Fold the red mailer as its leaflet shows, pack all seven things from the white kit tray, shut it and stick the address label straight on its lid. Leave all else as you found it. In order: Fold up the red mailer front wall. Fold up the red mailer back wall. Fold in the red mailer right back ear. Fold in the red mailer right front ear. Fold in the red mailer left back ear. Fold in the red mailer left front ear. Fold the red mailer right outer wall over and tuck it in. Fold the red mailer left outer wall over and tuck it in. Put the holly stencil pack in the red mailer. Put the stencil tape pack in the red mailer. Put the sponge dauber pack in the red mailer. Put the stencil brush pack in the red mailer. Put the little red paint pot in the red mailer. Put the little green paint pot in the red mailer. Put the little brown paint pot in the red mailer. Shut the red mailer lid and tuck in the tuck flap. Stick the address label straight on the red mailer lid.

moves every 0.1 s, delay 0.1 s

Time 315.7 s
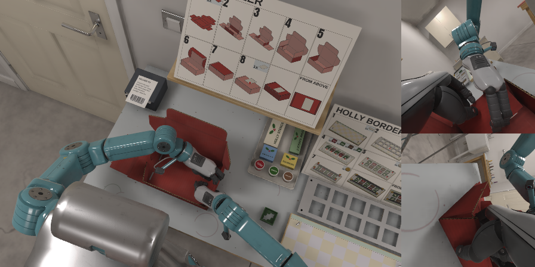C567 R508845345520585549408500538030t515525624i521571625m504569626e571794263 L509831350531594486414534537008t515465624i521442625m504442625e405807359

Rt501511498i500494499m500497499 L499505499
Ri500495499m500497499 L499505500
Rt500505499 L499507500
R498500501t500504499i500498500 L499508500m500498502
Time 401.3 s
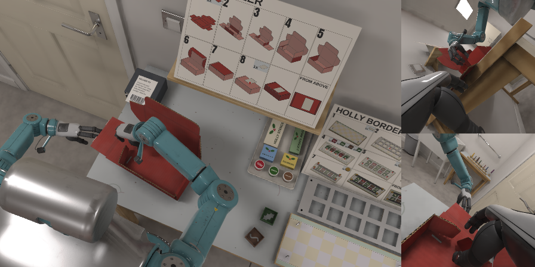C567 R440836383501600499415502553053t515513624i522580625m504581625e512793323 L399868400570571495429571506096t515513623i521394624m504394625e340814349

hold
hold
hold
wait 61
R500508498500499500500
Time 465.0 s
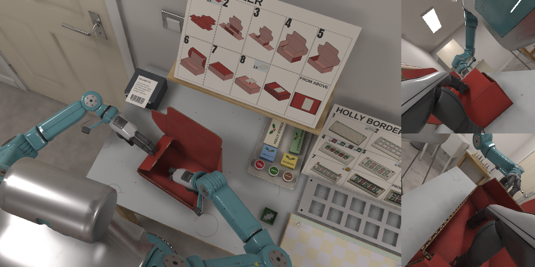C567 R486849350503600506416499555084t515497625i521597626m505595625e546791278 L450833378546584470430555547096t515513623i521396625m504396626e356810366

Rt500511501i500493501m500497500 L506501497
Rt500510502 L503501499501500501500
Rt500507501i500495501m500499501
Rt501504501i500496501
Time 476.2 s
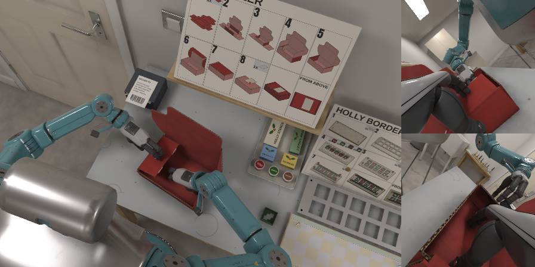C567 R486849350503600505417500555082t514499625i521596625m504595625e546791278 L457832373534591478424541551066t515494624i521411625m505413625e362808369

L506509497504500507500t503461491i499525498m500509499
L504510498504500507500t500509501i500501500m499503501
L503510498504500506500t499519502i500494500
L503513498504500506500t499522502i500492500
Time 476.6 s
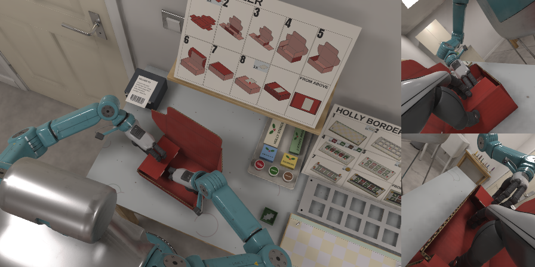C567 R486849350503600505417500555082t514499625i521596625m504595625e546791278 L459834372526595483421531553036t516473623i521423625m504419625e365807371

L501513500504500507500t500510500i500494500m500499500
L500513501504501507500t500501500
L499512502504500507500i501500500
L498511503504500507500i500502500
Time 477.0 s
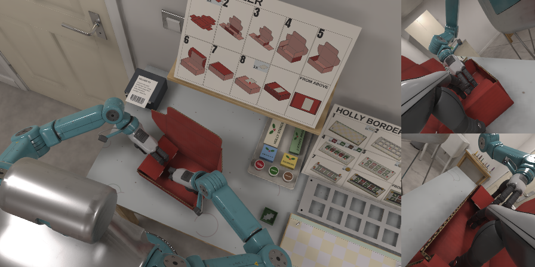C567 R486849350503600505417500555082t514499625i521596625m504595625e546791278 L459838372518598489419521554062t515492625i521415625m504415625e367807372

L498508503504500507500t500499500m501502500
L497506502504500506500
L497506503504500505500i500502500
L497505503503500505500m500501500
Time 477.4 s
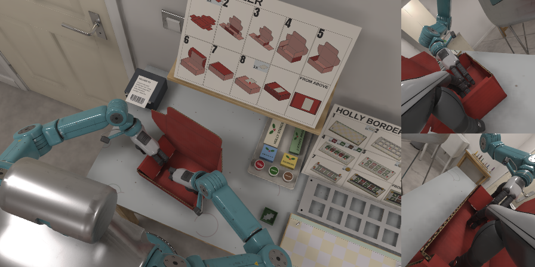C567 R486849350503600505417500555082t514499625i521596625m504595625e546791278 L458842373509599494417510555059t515491625i521416625m504416625e368806373

L498504502t500499500
hold
hold
hold
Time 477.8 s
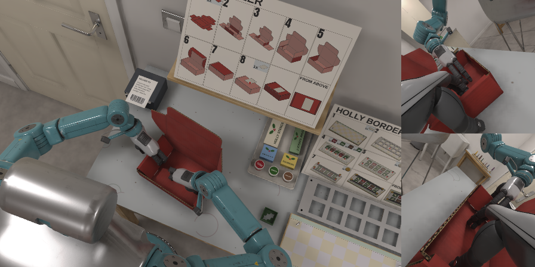C567 R486849350503600505417500555082t514499625i521596625m504595625e546791278 L457843374505600497417506555058t515490625i521416625m504417625e369805374

L501502501t500496500i500501500
L501503500501500501500i500501500
L501504500501500502500t500496500i500501500
L501505500501500502500t500496500i500500501
L501505501502500502500t500496500i500500501
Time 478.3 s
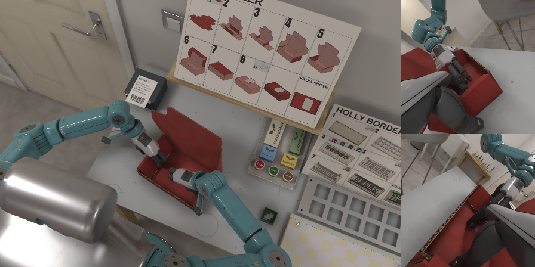C567 R486849350503600505417500555082t514499625i521596625m504595625e546791278 L457844374504600498417504555054t515486625i521416625m504417625e369805374

L501504501502500502500t500496500i500500499
L501503500501500502500t500496499i500498499
L501503500t500496499i500497499
L501503500t499497500i500497500
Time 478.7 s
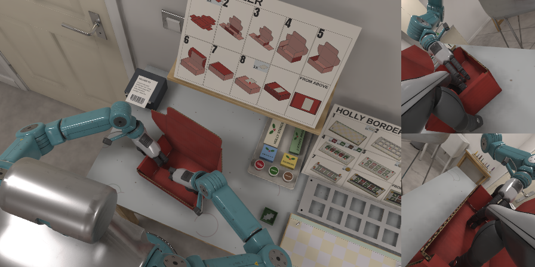C567 R486849350503600505417500555082t514499625i521596625m504595625e546791278 L457845373501600500417501555050t516482625i521416625m504417625e370805374

Lt499498500
Lt500498500
Lt500497500
hold
Lt500498500
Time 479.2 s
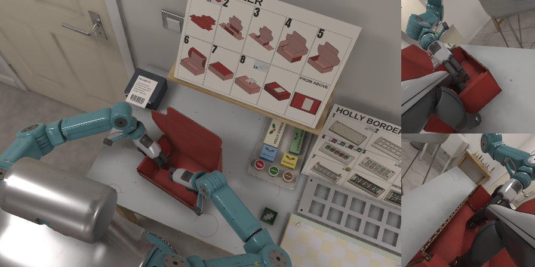C567 R486849350503600505417500555082t514499625i521596625m504595625e546791278 L457846373501600500417501555047t515477624i521413625m504417625e371805374

Lt500498500
Lt500498500
hold
Lt500498500
Lt500498500
hold
Lt500498500
hold
Lt500498500
hold
Lt499498500
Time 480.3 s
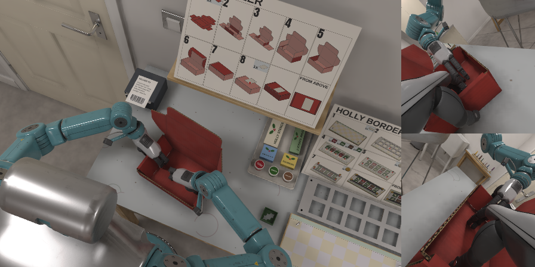C567 R486849350503600505417500555082t514499625i521596625m504595625e546791278 L457846373501600500417501555041t516471624i521413625m504416625e371805374

hold
Lt500498500
Lt500498500
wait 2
Lt500499500
Lt500499500
hold
Lt500497499i500506501m500502500
hold
Li500505500
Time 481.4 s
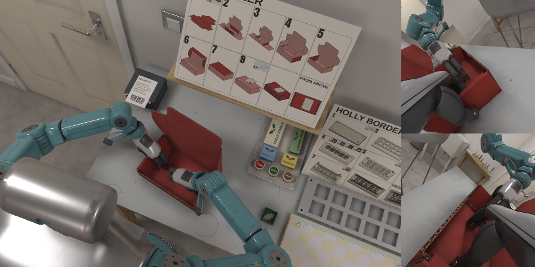C567 R486849350503600505417500555082t514499625i521596625m504595625e546791278 L457846373501600500417501555037t515468624i521414625m504416625e371805374

Lt500496499m500503500
Lt500495499i500503500m500503500
Lt501494498i500504500m500504500
Lt501493498i500505500
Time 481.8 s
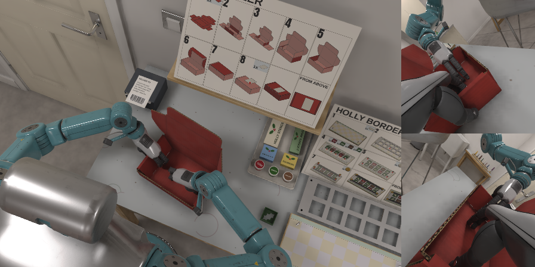C567 R486849350503600505417500555082t514499625i521596625m504595625e546791278 L457846373501600500417501555033t515466624i521418626m504418625e370805374

Lt501492497i500505499m500504499
Lt501491497i500505499m500504499
Lt501490497i500505499m500504499
Lt501489497i500505500
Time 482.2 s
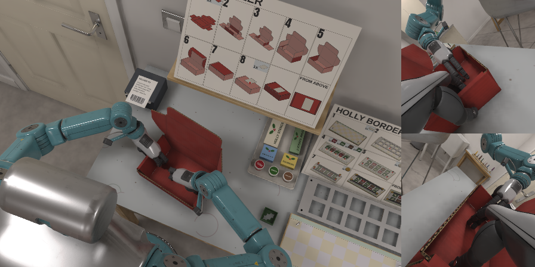C567 R486849350503600505417500555082t514499625i521596625m504595625e546791278 L457846374500600500417500555028t516464623i521421625m504421625e370805374

Lt501488497m500504500
Lt501487496i500506500
Lt501485495i499507499m500505499
Lt501484494i499507499m500505499
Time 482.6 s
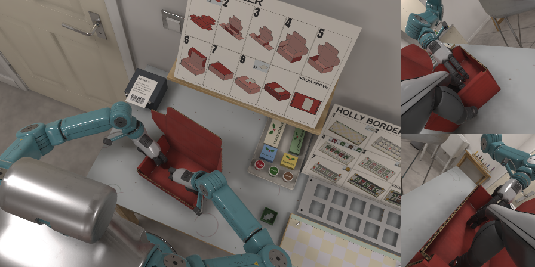C567 R486849350503600505417500555082t514499625i521596625m504595625e546791278 L457846374500600500417500555023t516463623i521424625m505424625e370805374

Lt502483494i500507499m500505499
Lt502482493i500507498
Lt502481492m500504499
Lt502479492i500508498
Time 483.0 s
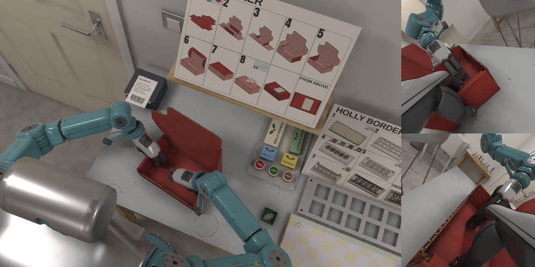C567 R486849350503600505417499555082t514498625i521596625m504595625e546791278 L457846374500600500417500555019t515461623i521428625m505427624e370805374

Lt502479491m500504499
Lt502478491i500508499m500505499
Lt502477490i500509498
Li499509498
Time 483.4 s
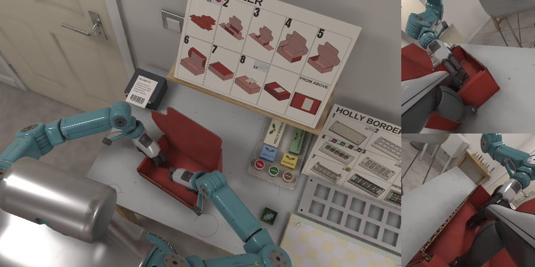C567 R486849350503600505417499555082t514498624i521596625m504595625e546791278 L456846374500600500417500555017t515460623i521428624m505428624e370805374

Lt503476489i499510498m500505499
Lt503476489
Lt503475488i500510498
Lt503473487i500512497m500506498
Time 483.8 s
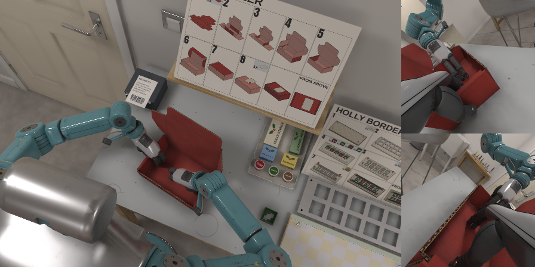C567 R486849350503600505417499555082t515498624i521595626m504595625e546791278 L456846374500600500417500555013t515459623i521430624m504430624e370805374

Ri500501500 Lt503472486i500512497m500507498
Lt504472486i500512497
Lt504472486i500511497m500506499
Lt504472485m500505499
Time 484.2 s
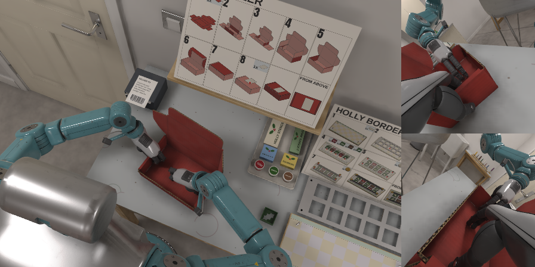C567 R486849350502600505417499555083t515497624i521594626m504596625e546791277 L456846374500600500417500555004t515454622i521436623m504434623e370805374

Lt505471484i499511496
Li499512496m500506498
Lt505470483
Lt505469482i500513496
Lt505468481i500513495m500507497
Lt506468480i500514495
Lt506467480i499515495
hold
hold
hold
Lm500508497
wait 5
L504500498
L503501498
L503503498
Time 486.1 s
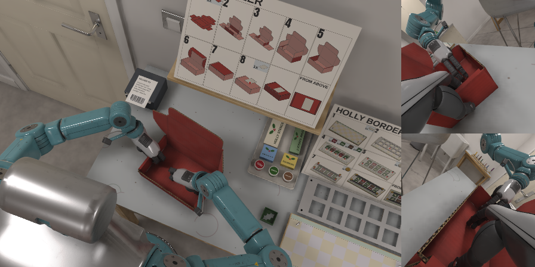C567 R486849350502600505416499555083t515497624i521594626m504596625e546791277 L456846374500600500417500555003t515454622i520436624m504435623e370805374

L502504499
L502505499
L502506499
Lm501509496
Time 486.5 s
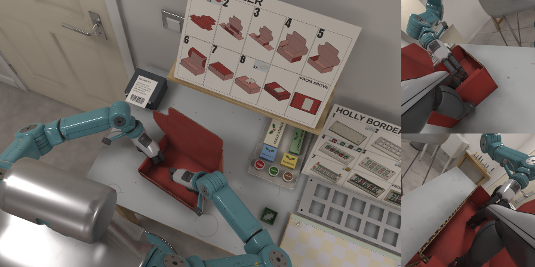C567 R486849350502600505417499555083t514497624i521594626m504596625e546791277 L456846374501600500417501555003t515453622i520436624m504435623e370805374

L502506499500500501500
hold
hold
hold
Lt505469481m500509496
hold
hold
hold
hold
hold
hold
hold
hold
hold
hold
hold
hold
hold
Li500514495m500510495
hold
hold
hold
hold
hold
hold
hold
hold
hold
hold
hold
hold
hold
hold
hold
Lt505470482m501511495
hold
hold
hold
hold
hold
hold
hold
hold
hold
hold
hold
hold
hold
hold
hold
hold
hold
hold
hold
hold
Lt505471483m500512494
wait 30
Lm500513493
hold
hold
hold
hold
hold
hold
hold
hold
hold
hold
hold
hold
hold
hold
hold
hold
L502504499t502485493i500507498m500507497
L502503499t500499500i500501500m500501500
L502502499t500501500i500499500m500499500
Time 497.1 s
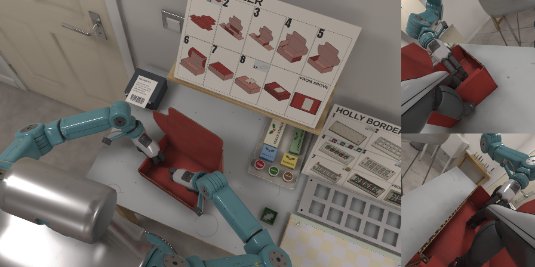C567 R486849350502600505417499555083t514497624i520594626m504596625e546791277 L456846374500600500417500555003t515454622i521435624m504435622e370805374

Lt500501500i500498500m500498500
L501501499t500501499i500497500m500497500
L501500500t500501499i500497500m500497500
Lt500514500i500490501m500490501
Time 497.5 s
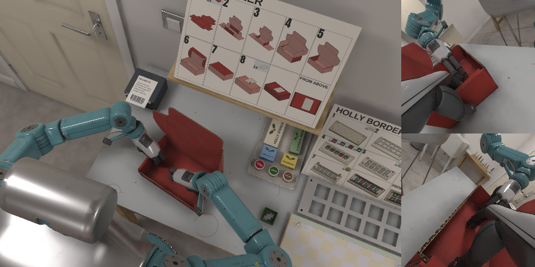C567 R486849350502600505416499555083t514497624i521594626m504596625e546791278 L456847374500600500417500555009t515458623i521433624m504433622e370805374

Lt501525500i500488501m500488502
Lt501523501i500491501m500491502
Lt500512501i500497501m500497502
Li500502500m500501501
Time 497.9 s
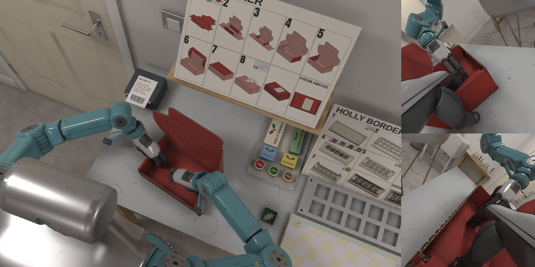C567 R486849350502600505416499555083t514497624i521594626m504596625e546791278 L457846374500600500417500555041t515478623i521422625m504421624e370805374

R500504500 L500489501t500506501i500495500m500494501e499494506
R499495500 L500468501t500509500i500492500m500492500
R498486501 L500457501499499500500t500508500i500494500m500494500
R498479501t501500500 L499460501496497499500m500499500
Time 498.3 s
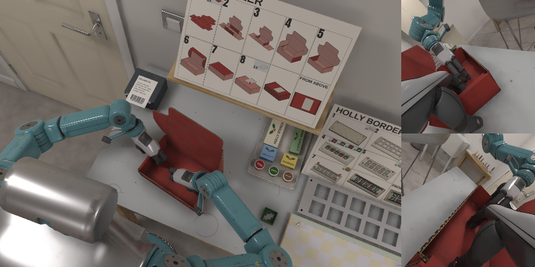C567 R486848350503600504417500555083t515498624i521595626m504596625e546791278 L457840374500600500417500555054t515486625i521418625m504417625e370803376

R499478501 L494469503492495498500
R500479500 L487475506488492497500
R500478499501499499500 L480479509486489497500
R501476497502498499500 L474482511485488497500
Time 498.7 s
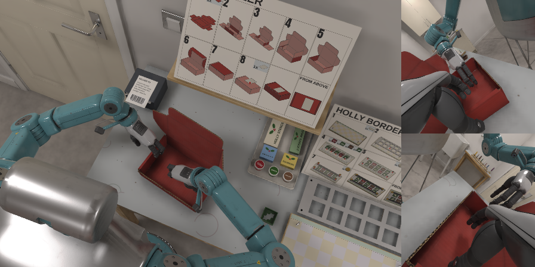C567 R486839350504600504416501555083t515498624i521596626m504596625e547788279 L454826375503599490413508549059t515490624i521416625m504415625e367799379

R503476494502497499500e508485496 L472484511485489497500
R504477492502497500500 L472487511485490497500
R505482491502497500500 L474490511485489496500
R505489492502497499500 L476492511485489496500
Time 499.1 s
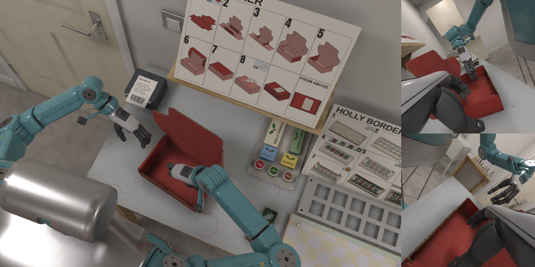C567 R487829348505600508415500552083t515498624i521596626m504596625e550783278 L443818379511595470407521531059t515490624i521416625m504416625e354799376

R507494492502497499500 L479494510485489497500
R509497491503497499500 L481495509485489497500
R510499490503497500500 L482495509485489497500
R512500489502497500500 L482495509485489497500
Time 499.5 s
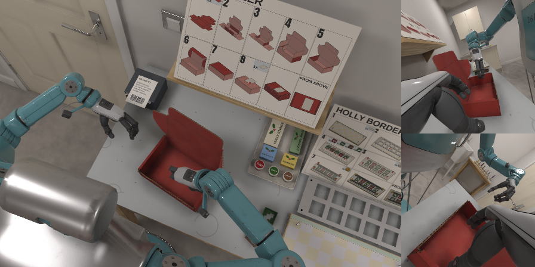C567 R490825345506599512412499548083t515498624i521596626m504596625e552779273 L435815383523585453405531509059t515490624i521416625m504416625e344799372

R514500489502497499500 L482496509485489497500
R516499488502497499500 L483497508485489497500
R518499487502497499500 L483497507485489496500
R520499487503497499500 L483497507485489496500
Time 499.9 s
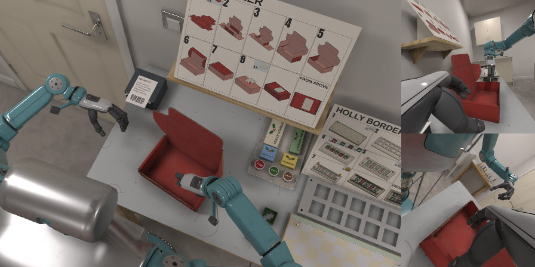C567 R496825340506599515410498544083t515498624i521596626m504596625e554775264 L427812386535572441407535487059t515490624i521416625m504416625e337799367

R521500486503497499500 L483497508485489497500
R522500485502497499500 L483497508485489497500
R523500484502497500500 L483498507486489497500
R524500484502497500500 L484498506486489496500
